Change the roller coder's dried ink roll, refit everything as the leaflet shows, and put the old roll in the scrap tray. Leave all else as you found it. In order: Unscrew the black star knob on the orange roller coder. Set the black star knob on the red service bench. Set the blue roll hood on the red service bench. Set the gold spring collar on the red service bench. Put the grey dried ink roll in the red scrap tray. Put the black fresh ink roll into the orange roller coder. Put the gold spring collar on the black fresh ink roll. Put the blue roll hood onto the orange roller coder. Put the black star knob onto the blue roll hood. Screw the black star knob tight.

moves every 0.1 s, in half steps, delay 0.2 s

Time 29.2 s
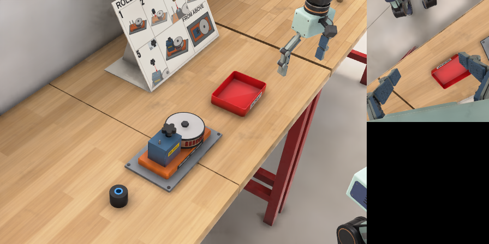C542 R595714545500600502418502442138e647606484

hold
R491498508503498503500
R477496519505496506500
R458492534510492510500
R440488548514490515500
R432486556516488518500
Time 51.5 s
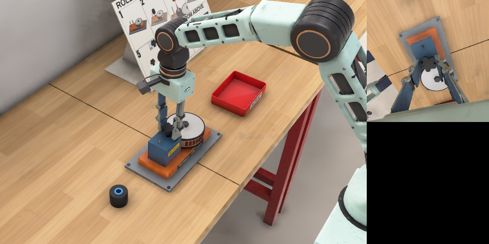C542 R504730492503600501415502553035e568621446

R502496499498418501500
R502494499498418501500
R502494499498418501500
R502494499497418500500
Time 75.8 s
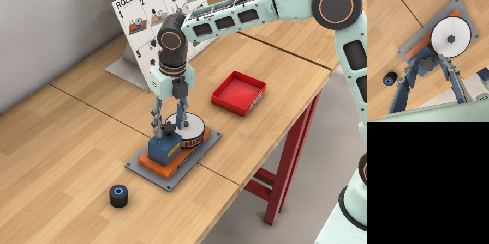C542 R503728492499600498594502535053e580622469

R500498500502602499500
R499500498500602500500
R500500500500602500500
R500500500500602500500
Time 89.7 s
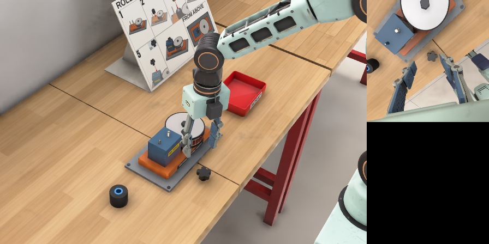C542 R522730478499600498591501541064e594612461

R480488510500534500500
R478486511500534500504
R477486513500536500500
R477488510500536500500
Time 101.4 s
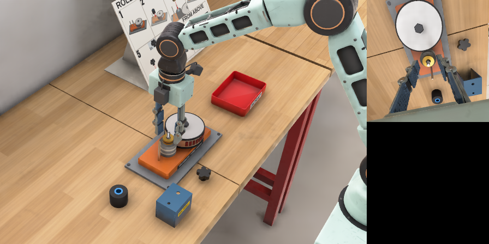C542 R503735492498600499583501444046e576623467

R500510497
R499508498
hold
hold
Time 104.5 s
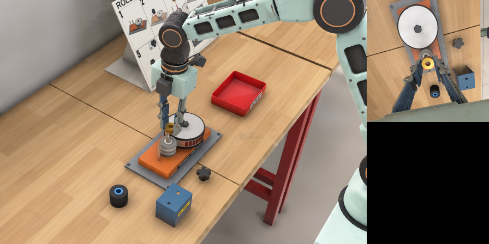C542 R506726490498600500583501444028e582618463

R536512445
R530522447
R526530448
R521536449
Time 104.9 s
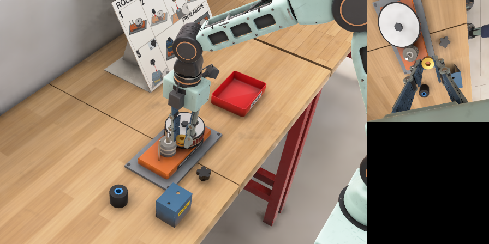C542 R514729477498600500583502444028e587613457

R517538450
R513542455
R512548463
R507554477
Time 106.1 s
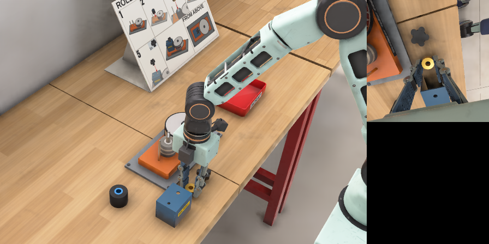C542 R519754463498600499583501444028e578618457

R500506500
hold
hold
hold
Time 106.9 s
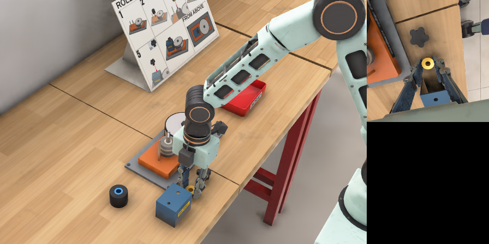C542 R519755463498600499583501444034e577618458

R500500500500500500513
hold
hold
hold
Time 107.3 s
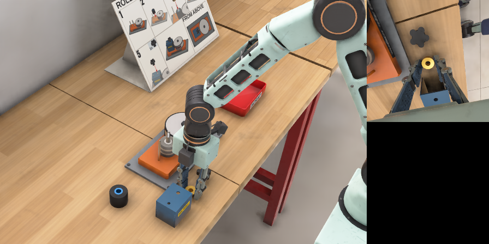C542 R519755463498600500583501444038e577618458

hold
hold
R500480500
R500462503500500500503
R498458504
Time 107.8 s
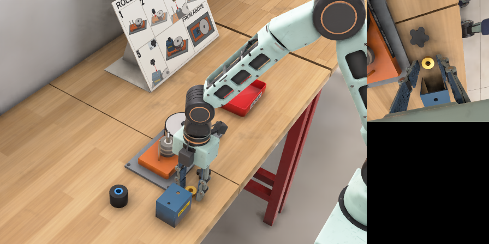C542 R519753463498600500583501444046e578618457

R496460508500500500504
R494450512
R492438516
R491436522
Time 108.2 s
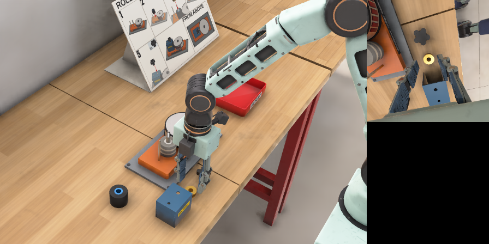C542 R518743465498600500583502444052e584614455

R486440528500500500505
R479456538
R473472551
R469480559
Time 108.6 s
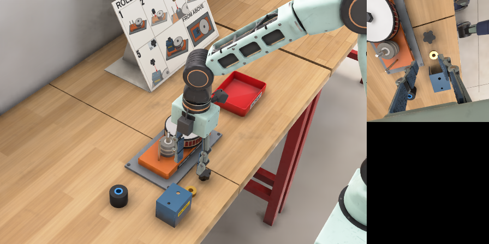C542 R515730471498600500583502444057e588612455

R470480563500500500505
R470482563
R469486559
R472506549
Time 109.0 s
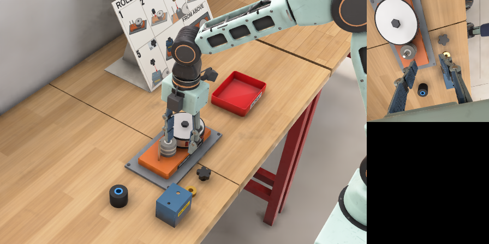C542 R508726484498600499583501444062e584616461

R478530534
R486552518
R492562506
R496556501
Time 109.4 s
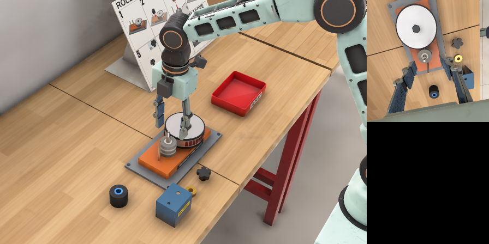C542 R504730492498600499583501444062e578622467

R500542500
R501528502
R500522500
R500520500
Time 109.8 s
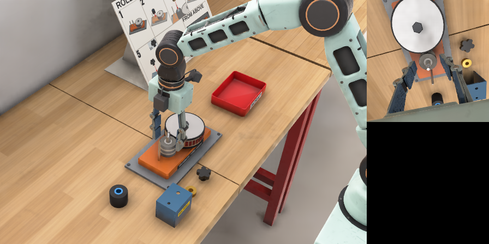C542 R503741492498600499583501444062e575625469

R500514500
R500508500
hold
hold
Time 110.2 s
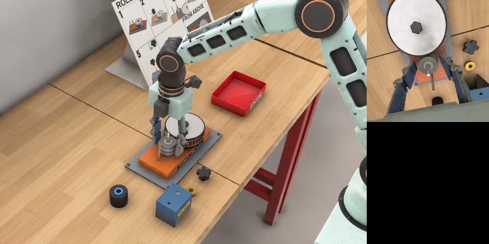C542 R503744492498600500583501444062e573626470

hold
R502500499500500500488
hold
hold
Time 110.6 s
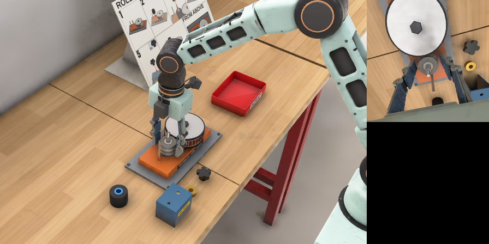C542 R503745492498600500583501444054e573626469

hold
R499498498500500500460
R499498498500500500460
R500500500500500500460
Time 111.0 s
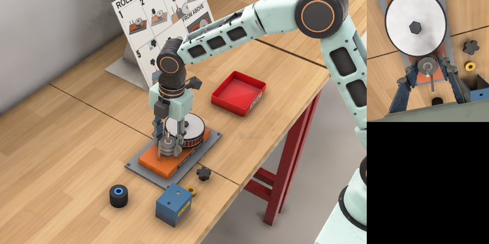C542 R503745492498600500583501444045e574626469

R500500500500500500490
R500500500500500500490
R500500500500500500490
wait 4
R500496500
R500492500
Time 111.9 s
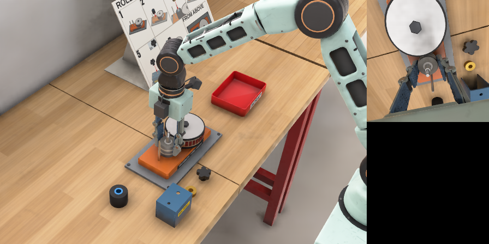C542 R503745492498600500583501444045e573626469

R500488500
R500486500
R500484500
R500482500
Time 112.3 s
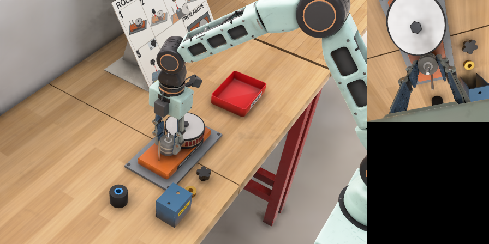C542 R503742492498600500583501444045e574625469

R500478500
R500474500
R500464500
R498452501
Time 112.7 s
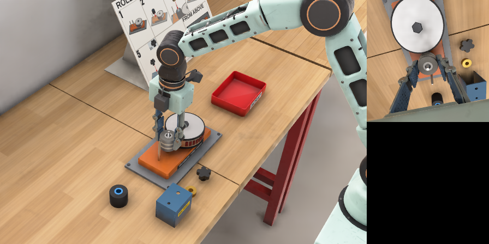C542 R503738492498600500583501444045e576623468

R498446501
R500448500
R500458500
R500470500
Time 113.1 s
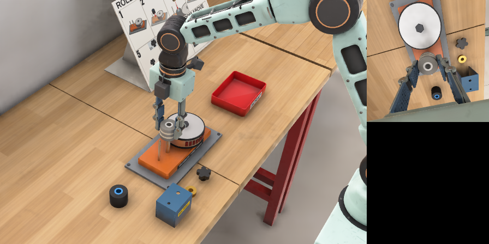C542 R503725492498600500583502444045e579620466

R499484498
hold
hold
hold
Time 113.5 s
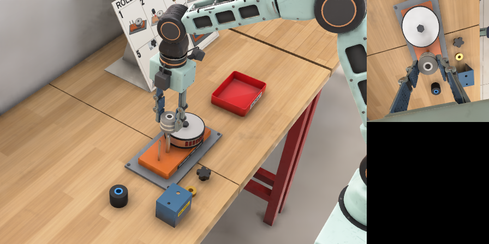C542 R503722492498600500583501444045e580619465

R513502518
R527502535
R541502554
R552502569
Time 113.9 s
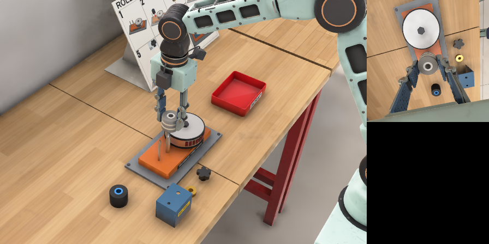C542 R507723497498600500583501444045e582619466

R557502575
R557500575
R557500575502500499500
R557502575
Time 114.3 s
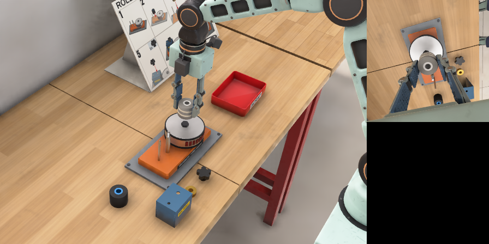C542 R519723513498600499583501444045e588618470

R557504575
R555504576
R554508575
R553514570
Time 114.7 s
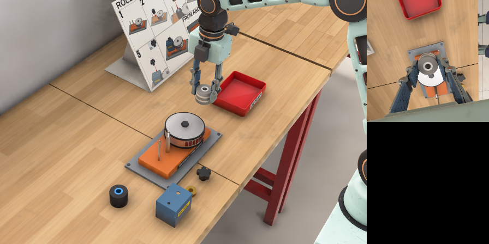C542 R531724530498600500583501444045e592619476

R556518571
R558522569
R556524568
R556524568
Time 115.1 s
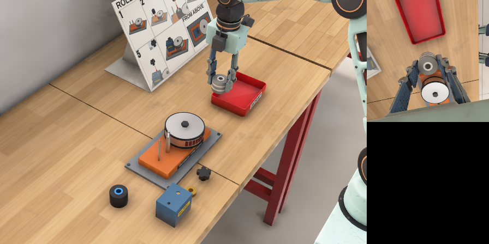C542 R542728544498600499583501444045e596623483

R552528566
R549538558
R537554545
R523566530
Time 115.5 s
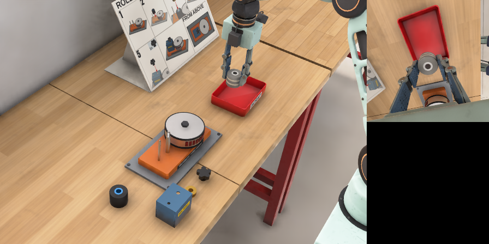C542 R554734558498600499583501444045e599628491

R512562519
R506550508
R501534502
R500522500
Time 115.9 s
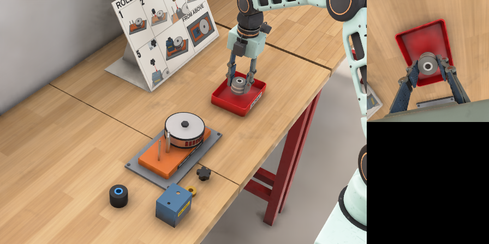C542 R557747563498600500583501444045e599635498

R500514500
R498508501
R498504501
hold
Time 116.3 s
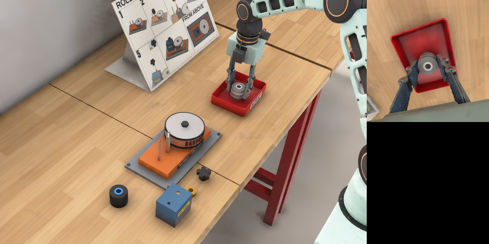C542 R557751563498600500583501444045e598636499

hold
R500502500500500500514
R500502500500500500505
hold
hold
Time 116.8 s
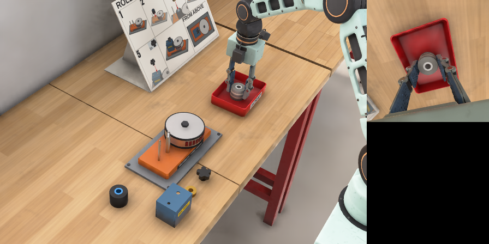C542 R557751563498600500583501444050e598636499

R500500500500500500510
hold
hold
hold
hold
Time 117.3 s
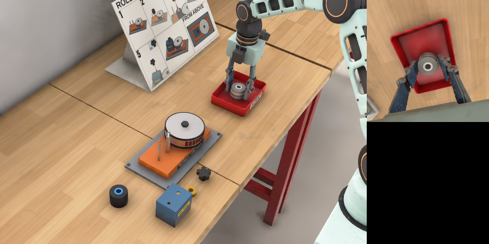C542 R557751563498600500583501444060e598636499

hold
R499488498
R499474498
R500464500
R499462498500500500504
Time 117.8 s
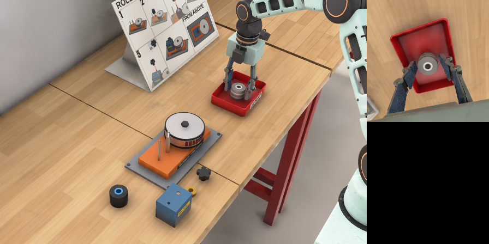C542 R557750562498600500583501444060e598635498

R490464487
R481464474
R468454461
R459444453
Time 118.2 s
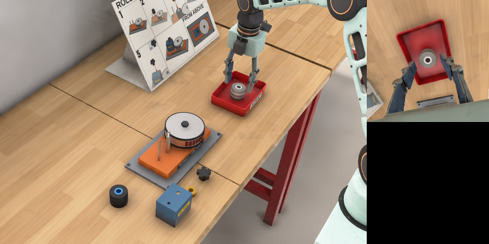C542 R555742561498600500583501444064e599631494

R453450441
R448464431
R444476427
R442482426
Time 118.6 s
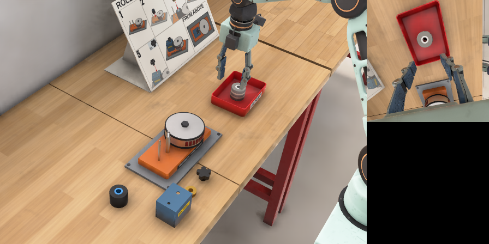C542 R545730547498600500583502444064e596624485

R442486426
R443486425
R443486425
R443484425
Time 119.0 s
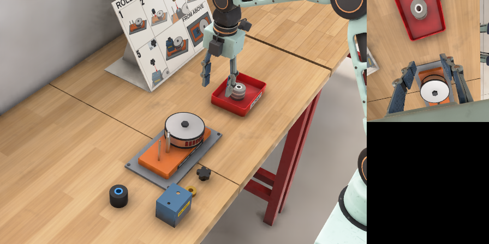C542 R534727533498600500583501444064e592620477

R442486426
R444488427
R442492423
R441496422
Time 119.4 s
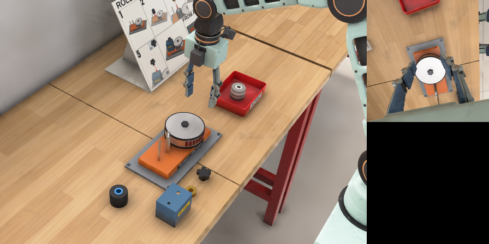C542 R520724514499600500583501444064e588618471

R442500423
R442500426
R442500426
R440502425
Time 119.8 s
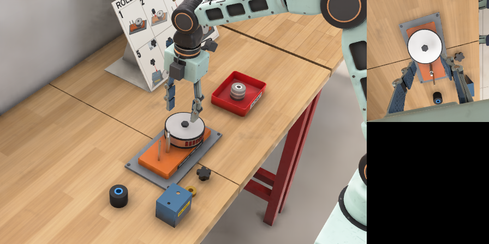C542 R507723497499600500583501444064e582619466

R439502423
R440502425
R442504426
R443510428
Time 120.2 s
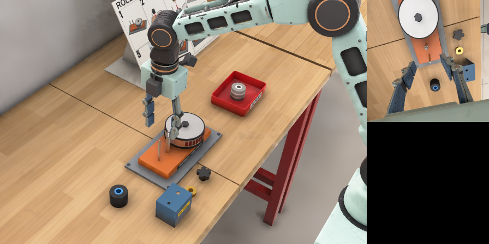C542 R495723482499600500583501444064e574622462

R444522429
R447532430
R448540431
R452546436
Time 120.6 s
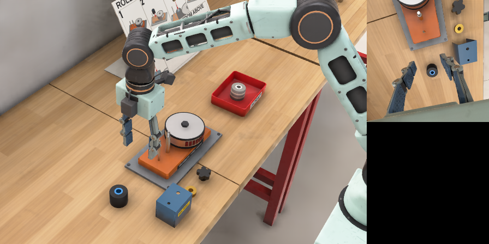C542 R483727467499600500583501444064e564628457

R465560454
R481572474
R493564490
R499552498
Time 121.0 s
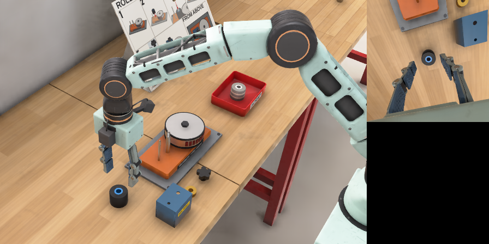C542 R474741454499600500583501444064e555636454

R501538502
R501528502
R500520500
R500516500
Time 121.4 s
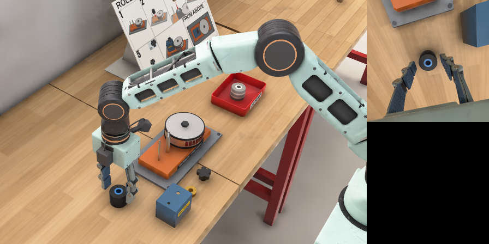C542 R474749454499600500583501444064e552640455

hold
R500502500
hold
hold
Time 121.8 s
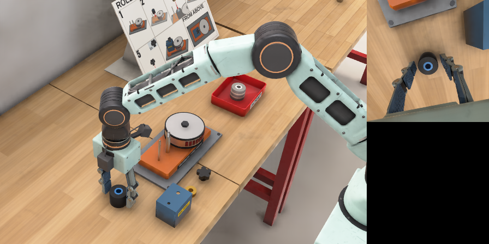C542 R473752454498600500583501444064e551640455

R500500500500500500487
hold
hold
hold
R500500500500500500460
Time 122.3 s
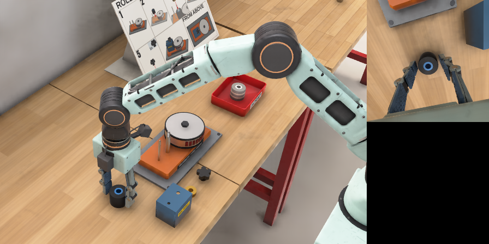C542 R473752454498600500583501444051e551640455

R500500500500500500460
R500500500500500500460
R500500500500500500490
R500500500500500500490
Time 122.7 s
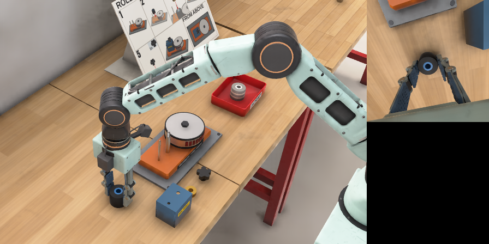C542 R473752454498600500583501444045e551640455

R500500500500500500490
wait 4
R500492500
R500482500
R500474500
R501470502
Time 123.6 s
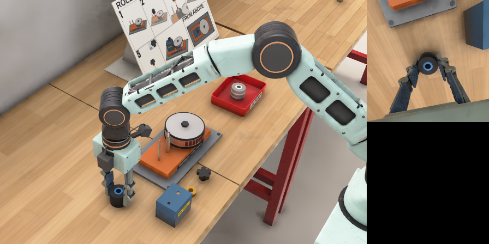C542 R473750454498600500583501444044e552640455

R504468505
R506466508
R510454513
R514442519
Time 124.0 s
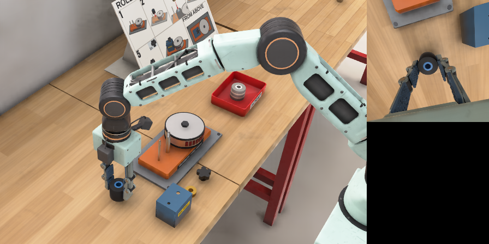C542 R474744455498600500583501444044e555636455

R519440526
R526446531
R532456539
R537462545
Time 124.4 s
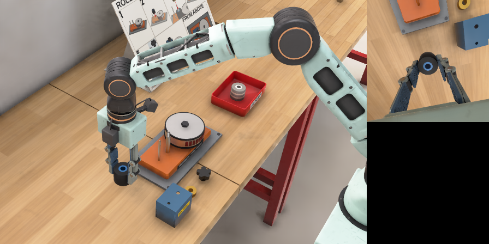C542 R478732459498600500583502444044e561630456

R537466549
R537470549
R540478550
R541484551
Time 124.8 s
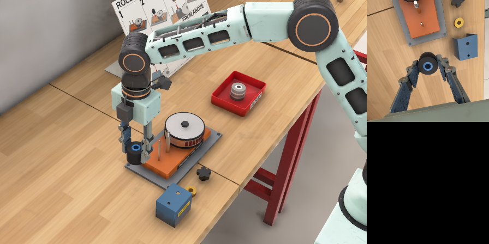C542 R486723471498600500583502444044e569624459

R541492554
R542498556
R542502556
R540504553
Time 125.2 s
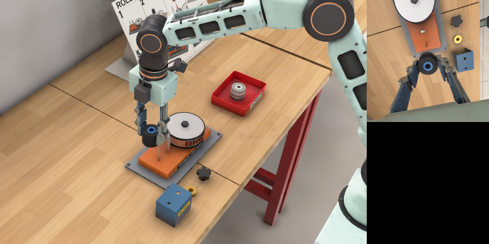C542 R494721481498600500583501444044e576621462

R531508541
R519510528
R510512513
R502512503
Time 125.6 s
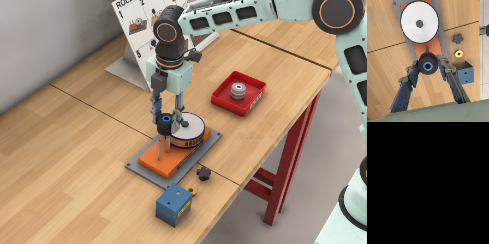C542 R502723492498600500583501444044e580620465

R500508500
hold
hold
hold
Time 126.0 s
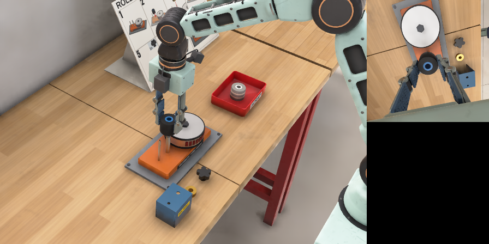C542 R503725492498600500583501444044e579620465

R500502500
R500506500
R502510499
R502512499
R500512500
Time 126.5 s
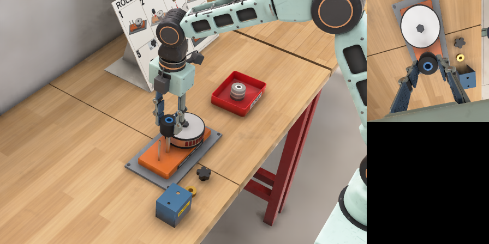C542 R503726492498600500583501444044e579620465

R500514500
R500514500
R500514500
R500512500
